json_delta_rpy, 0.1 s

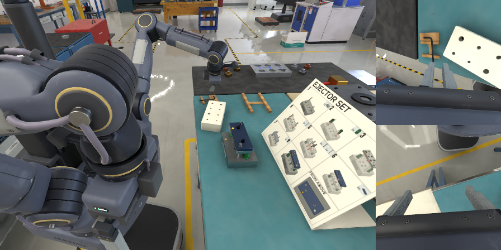R 302 -242 281, 0 0 -100, 0 100 0, 110. L 332 491 138, -11 43 -89, 23 -87 -45, 16. Base. Camera 424 -384 589, -19 76 -62, 97 22 -2

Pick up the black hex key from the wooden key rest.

{"left": {"position": {"x": -4.9, "y": 16.0, "z": -15.9}, "rotation": {"roll": 0.8, "pitch": 0.3, "yaw": 2.1}}}
